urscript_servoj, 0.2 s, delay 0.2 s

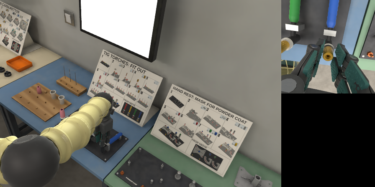R joints 167 61 -3 118 -71 -64 35, 564 -518 116, -1 0 -100, -15 -99 0, 24. Torso joints 622. Base. Camera 21 -1010 1026, 66 39 -64, 57 -81 10
servoj([2.9158, 1.0702, -0.0449, 2.0606, -1.2354, -1.1085, 0.6027])
rq_move(200)
set_torso([0.622])
set_base([0.000, 0.000, 0.0000])

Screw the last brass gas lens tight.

servoj([2.9160, 1.1035, -0.0213, 2.0613, -1.2621, -1.1438, 0.1251])
set_base([0.000, 0.000, 0.0004])
